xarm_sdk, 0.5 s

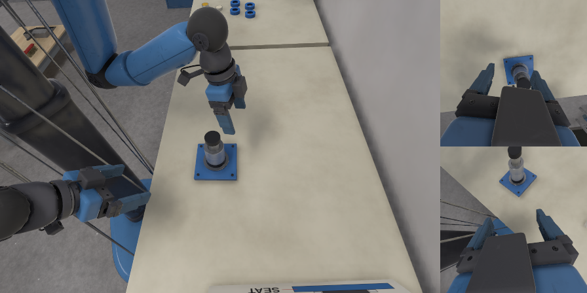R 237 24 172, 4 70 -71, 100 -5 0, 94. L 311 310 190, 20 7 -98, 34 -94 0, 80. Base. Camera 558 10 634, -40 39 -83, 76 64 -7
right.set_servo_cartesian([236.8, 23.8, 172.5, 179.7, -44.9, 87.2])
right.set_gripper_position(850)
left.set_servo_cartesian([311.4, 309.9, 189.5, 179.7, -12.1, 19.8])
left.set_gripper_position(719)
base.move(0.0, 0.0, 0.0)

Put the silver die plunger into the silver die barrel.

right.set_servo_cartesian([236.6, 24.0, 172.5, 179.7, -44.9, 87.2])
left.set_servo_cartesian([338.4, 377.8, 201.0, 180.1, -13.3, 20.0])
base.move(-0.1, -0.1, 0.0)
